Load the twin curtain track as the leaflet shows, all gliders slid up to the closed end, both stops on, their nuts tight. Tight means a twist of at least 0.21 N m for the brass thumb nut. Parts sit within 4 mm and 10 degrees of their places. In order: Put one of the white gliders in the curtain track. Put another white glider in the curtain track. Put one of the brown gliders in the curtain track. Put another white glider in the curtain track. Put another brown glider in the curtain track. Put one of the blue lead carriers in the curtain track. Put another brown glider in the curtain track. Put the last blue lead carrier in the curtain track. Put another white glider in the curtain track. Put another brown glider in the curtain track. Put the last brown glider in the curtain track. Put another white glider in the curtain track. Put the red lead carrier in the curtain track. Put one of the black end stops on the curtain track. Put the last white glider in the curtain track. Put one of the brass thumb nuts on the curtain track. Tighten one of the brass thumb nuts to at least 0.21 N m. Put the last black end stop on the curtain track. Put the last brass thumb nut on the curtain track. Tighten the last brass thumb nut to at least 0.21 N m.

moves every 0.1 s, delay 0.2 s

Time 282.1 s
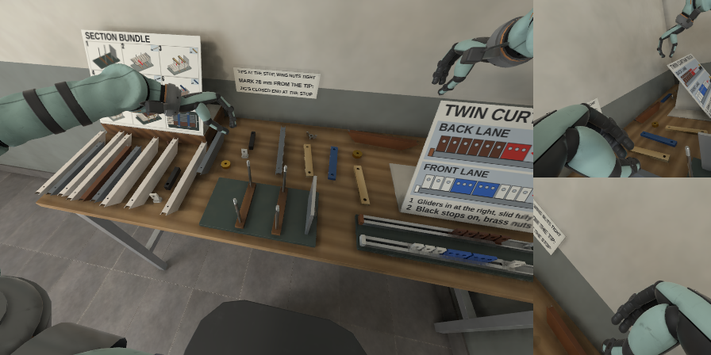C552 R591559356501598520511480597017t512524605i518554605m504554605e618530260 L478579349557579477435527429009t512472604i518450605m504450605e380546294 E512546

B513568500
B512566500
B512564500
B512560500
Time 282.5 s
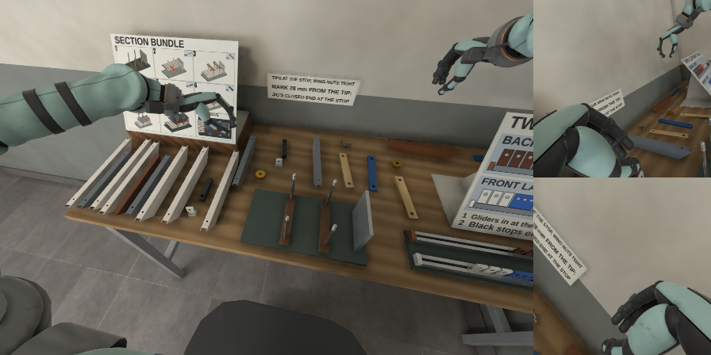C552 R592559356501598520511480597017t512524605i518554605m504554605e622530259 L478580349557579477435527429009t512472604i518450605m504450605e385546292 E512546

B511556500
B510552500
B509547500
B507542501
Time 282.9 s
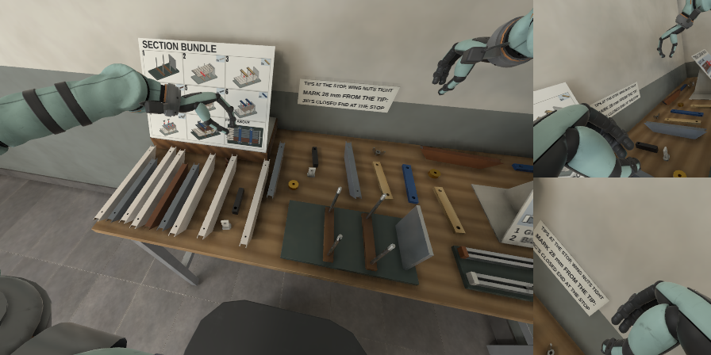C552 R592559356501598520511480597017t512524605i518554605m504554605e622530259 L478580349557579477435527429009t512472604i518450605m504450605e385546292 E512546

B506536501
B506530500
B505524500
B503517500
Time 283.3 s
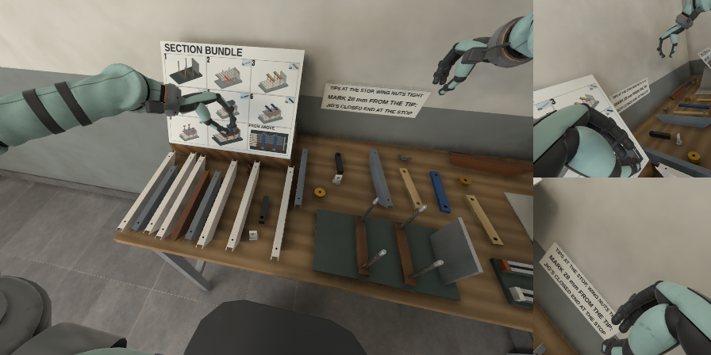C552 R592559356501598520511480597017t512524605i518554605m504554605e622530259 L478579349557579477435527429009t512472604i518450605m504450605e384546293 E512546

B502509500
hold
hold
hold
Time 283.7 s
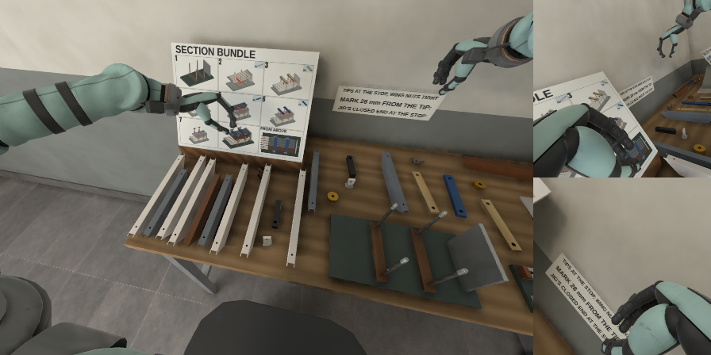C552 R592559356501598519511481597017t512524605i518554605m504554605e623530258 L478580349557579477435527429009t512472604i518450605m504450605e386546292 E512546

hold
hold
hold
hold
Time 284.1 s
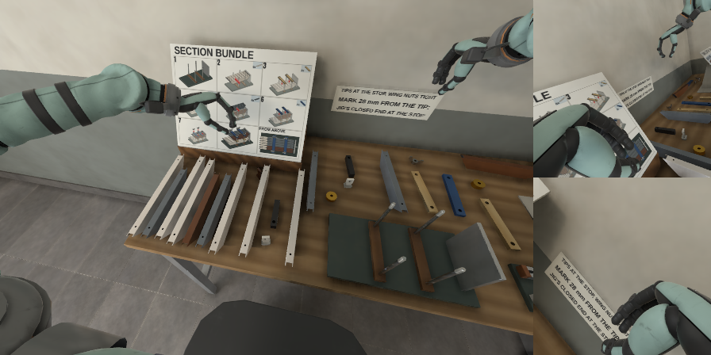C552 R591559356501598520511480597017t512524605i518554605m504554605e621530259 L477579350557579477435526429009t512472604i518450605m504450605e384546293 E512546

hold
R496507496499500501500t500501500 L504507498m500499500
R489517494498499502500m500499500 L506517499500501499500
R482528492497499503500 L509527500501501499500
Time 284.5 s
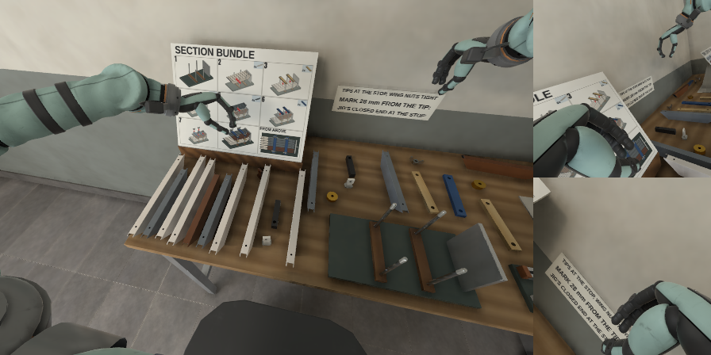C552 R591559356501598520511480597017t512524605i518554605m504554605e622530259 L478579349557579477435527429009t512472604i518450605m504450605e384546292 E512546

R476536491496499504500 L511535500501501499500
R474538491496498504500 L512539499501501498500
R474538490496498504500 L512539499501501498500
R475539489496498504500 L512537500501501499500
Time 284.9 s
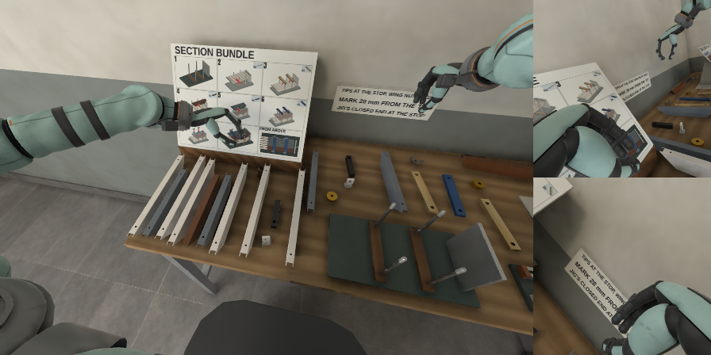C552 R584571354497599515511485598016t512525605i518554605m504554605e622534260 L481591350558578477434528430010t512472604i518450605m504449605e386554295 E512546

R476539489496498505500 L511533500501501499500e513526506
R477539490496499505500 L509527502
R477538490496499504500 L506520505
R482535492497499503500 L505515506
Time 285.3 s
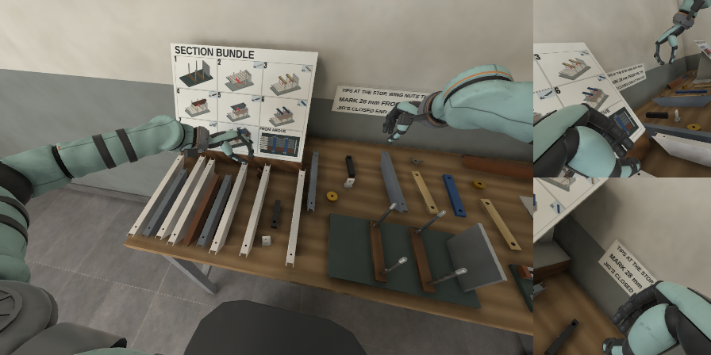C552 R571591349489599508509493599016t512525605i518554605m504553605e620544265 L487610350560577476434530432010t512472604i518450605m504449605e392569298 E512546

R487531495498499502500 L504512506
R493528497 L504511507
R497526498e495514505 L504511507
R498525499 L505511507
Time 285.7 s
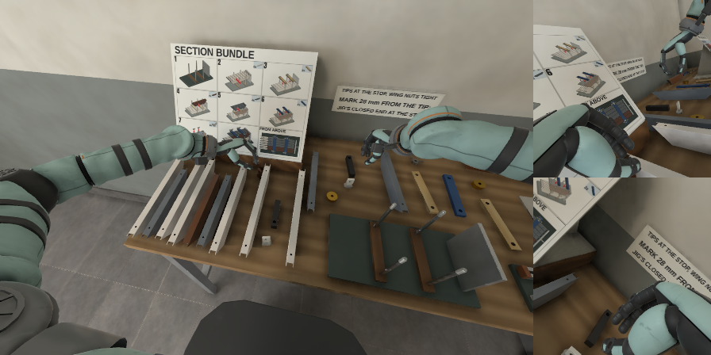C552 R564607346485599504507497600016t512525605i518554605m504553605e618552267 L489617353560577476434531432010t512472604i518450605m504449605e397575299 E512546

R497525499 L504511506
R498520499 L503508505
R498513499 L502505504
R499506499
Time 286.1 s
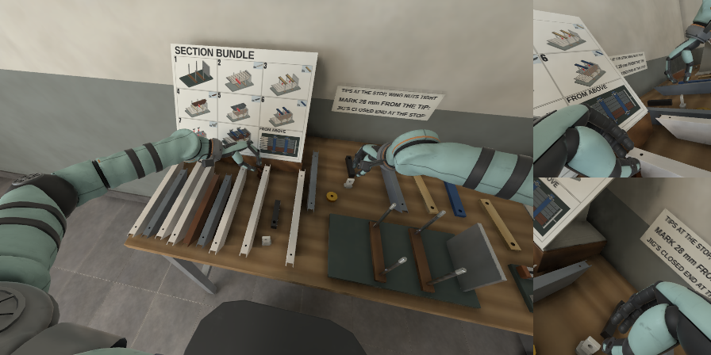C552 R563617346485599504508497600016t512525605i518554605m504553605e617557268 L491622356560577476434530432010t512472604i518450605m504449605e400578300 E512546

L501499499
hold
hold
hold
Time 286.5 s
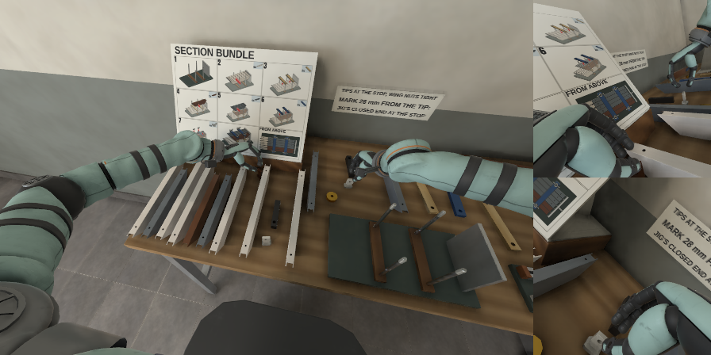C552 R562621346485599504508497600016t512525605i518554605m504553605e616560269 L492624358560577476434531432010t512472604i518450605m504449605e401580300 E512546

hold
R501498499 L499498500
hold
R501498499 L500498499
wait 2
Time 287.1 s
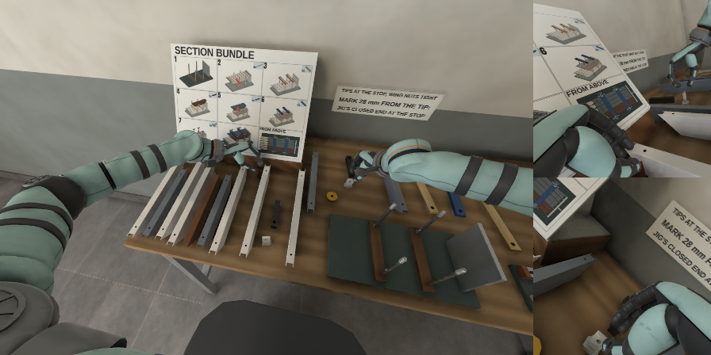C552 R563621346485599504508497600016t512525605i518554605m504553605e617559269 L491624358560577476434531432010t512472604i518450605m504449605e401580301 E512546

hold
R499500499 L500499499
R499502499 L500501499
R498503499 L501502500
R498503500 L501502501500501499500
R498503500 L501503501
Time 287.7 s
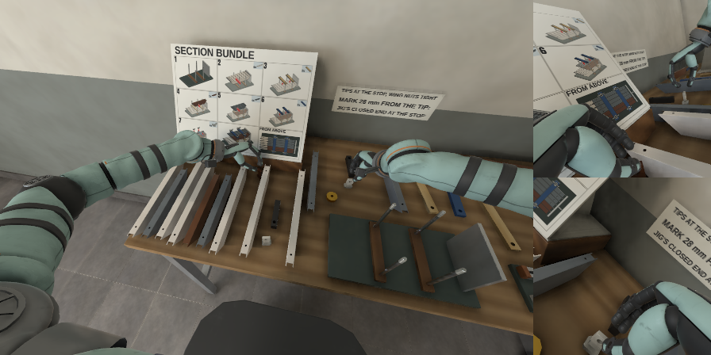C552 R563622347485599504508497600016t512525605i518554605m504553605e616560269 L492624358560577476434531432010t512472604i518450605m504449605e402581301 E512546

R498504499 L501503500
R499504499500500499500 L500502499
R499504499 L500503499
R498504499 L500503499
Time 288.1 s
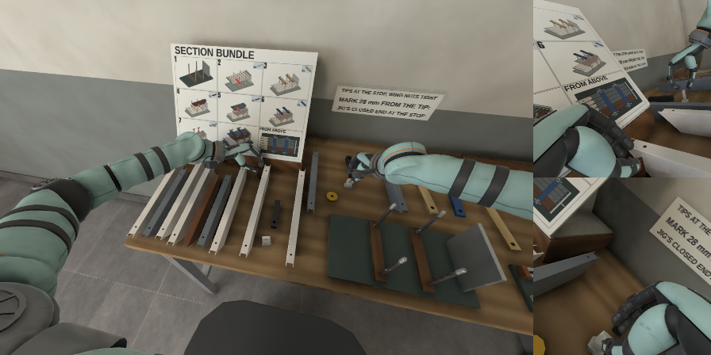C552 R562624347485599504508497600016t512525605i518554605m504553605e615562269 L492626359560576476433531432010t512472604i518450605m504449605e403582300 E512546

R499504499 L500503497
R500504499 L500503496
R500504499 L500503496
R500503499 L500502497
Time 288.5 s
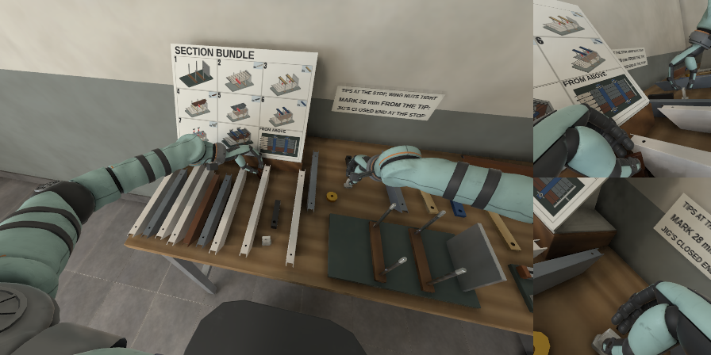C552 R561627347486599504508497600016t512525605i518554605m504553605e615563270 L492628358560576476433531432010t512472604i518450605m504449605e404584300 E512546

R500502499 L500502497
R500501499
R500500499
hold
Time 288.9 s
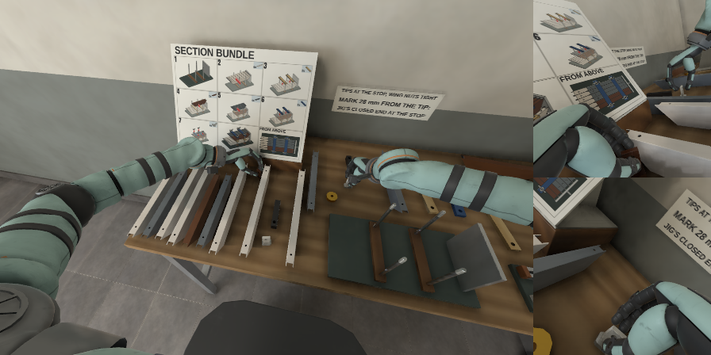C552 R561629347486599504507497600016t512525605i518554605m504553605e614565270 L492630357560576476433531432010t512472604i518450605m504449605e404585299 E512546

hold
L500499498
L500499497
hold
hold
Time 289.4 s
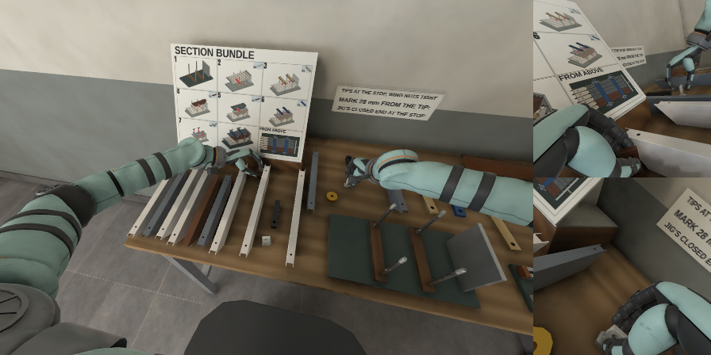C552 R561629347486599504507497600016t512525605i518554605m504553605e614565270 L492630357560576476433531432010t512472604i518450605m504449605e404585299 E512546

hold
Rt500505500i500496500m500496500 Lt500495500i500503500m500505500
hold
Rt500505500i500496500m500496500 Li500504500m500505500
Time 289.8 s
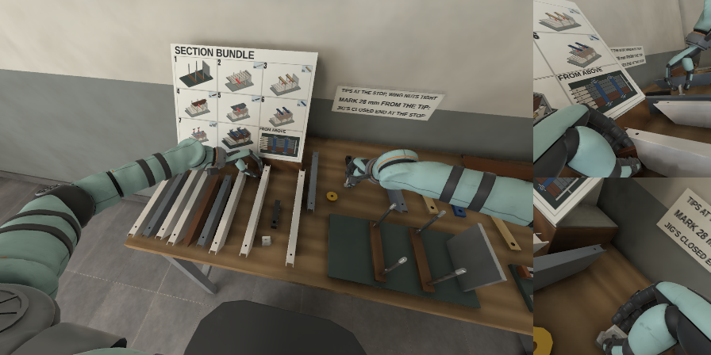C552 R561629347486599504507497600016t512525605i518554605m504553605e614565270 L492630357560576476433531432010t512472604i518450605m504449605e403585299 E512546

Rt500505500i500495500m500495500 Lt500495500i500504500m500505500
Rt500505500 Lt500498500i500500499m500501500
Rt500505500i500495500m500495500 Lt501494498i500502499m500501499
Rt500501500i500499500m500499500 Lt501490496i500504498m500502498
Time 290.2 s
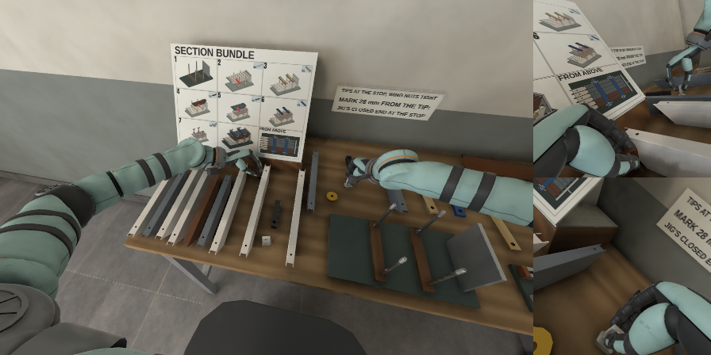C552 R561629347486599504507497600004t512531605i518549605m504548605e614565270 L492630357560576476433531432002t512468605i518453605m504454606e403585299 E512546

R501499500t501505498i500497499m500499499 Li499505498
Rt501510496i499495497m500498498 Li499507498m500504498
R500499499t501511496i499494498
Ri499493498m500497499
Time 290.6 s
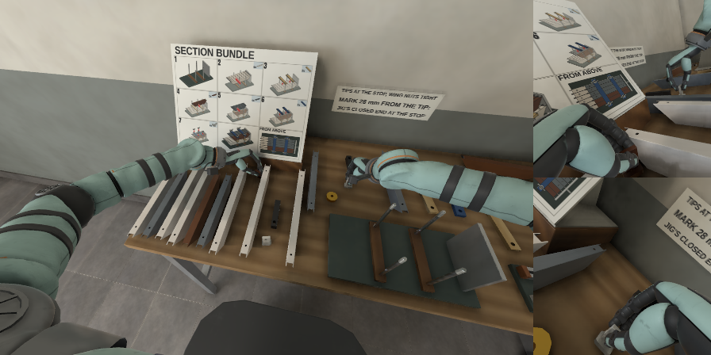C552 R561629347486599504507497600002t513533605i518547605m504546605e614565270 L492630357560576476433531432000t513466604i517452605m504454605e403585299 E512546

Li500506498
Ri500493497
Rt501506498i500495498m500498499
hold
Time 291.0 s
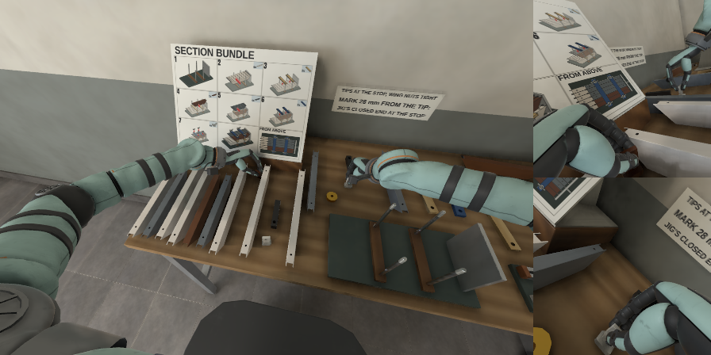C552 R561629347486599504507497600001t512533604i517547606m504546605e614565270 L492630357560576476433531432000t513467604i518453605m504454605e403585299 E512546

R500497499 L499497499
R500493499t501507498 L499495499
R500489498 L498493499e497494502
R500485498 L497490498
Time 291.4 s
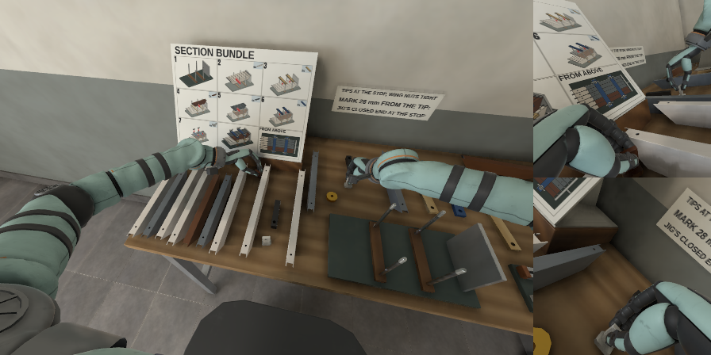C552 R561628347486599504508497600001t512533604i518547605m504546605e614564270 L492629357560576476433531432000t513467604i518453605m504454605e403584299 E512546

R500482499 L496486498
R500481499e501487501 L497481497
R500481497 L497479496
R501477497 L497479496
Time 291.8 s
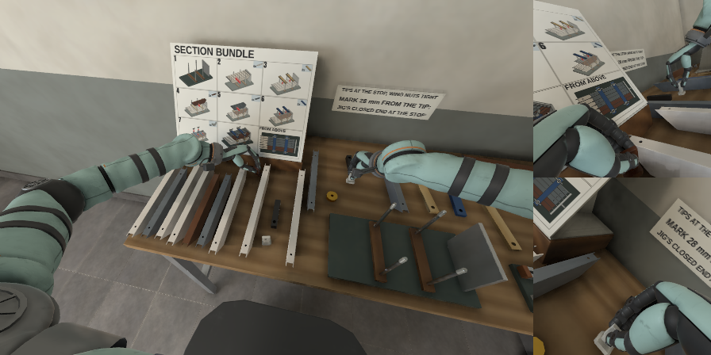C552 R561622347486599504508497600001t512533605i518547605m504546605e615561269 L490625356560576476433531432000t513467604i518453605m504454605e401581299 E512546

R501473495 L496474496500498500500
R502467494 L496466496499495500500
R502464493 L495460495497493501500
R502464492501500500500t501508497 L494455494497492501500e487453502
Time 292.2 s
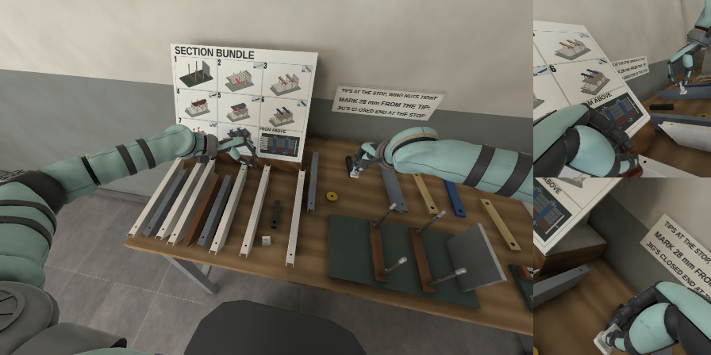C552 R562612346486599504508497600001t512533605i518547605m504546605e617555269 L489615355560576477435531430000t513467604i518453605m504454605e397575299 E512546

R503464491t501507498 L494454494497492501500
R503464490t501508497i500494498 L494457495496491502500
R505467486500499500500t501509497 L493464494495490502500
R507473479i500493498m500498499 L489474492495487503500
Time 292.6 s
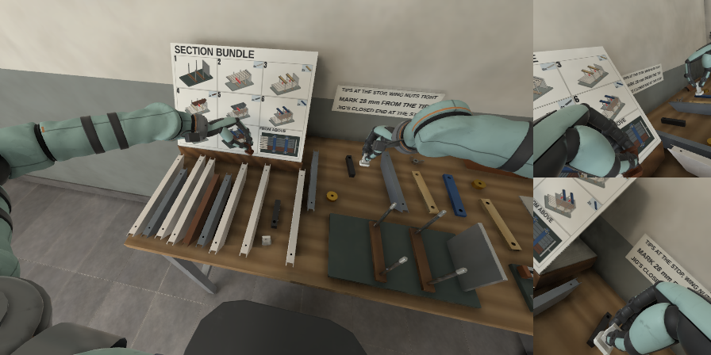C552 R563594342486599505508496600001t512533604i518547605m504546605e621544264 L486594354562577482446525420000t513467604i518453605m504454605e389549298 E512546

R510477474501499500500m500497499e511482478 L487481490495485503500
R511480470i499493497 L486484488494485502500e497467487
R510483472t502509497 L488487489494487502500
R507487478500500500500 L491490492496490502500
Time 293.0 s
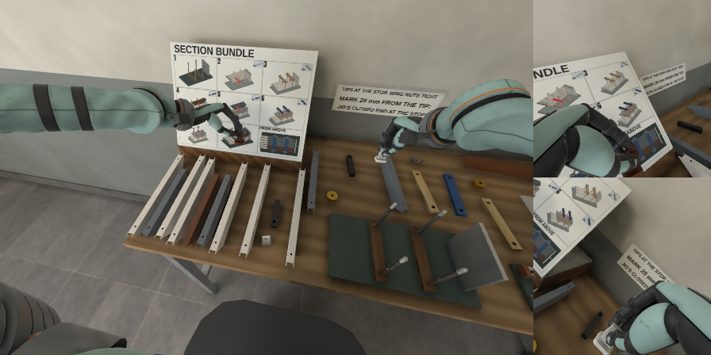C552 R567584331486599506506494600000t512533604i518547605m503546605e625535254 L480585350562578489463517409000t513467604i518453605m504454605e387530292 E512546

R505493486 L495495496497494501500
Rt502508497i500495498m500498499 L498497499
Rt501506498m500499499 L500499500500499500500
hold
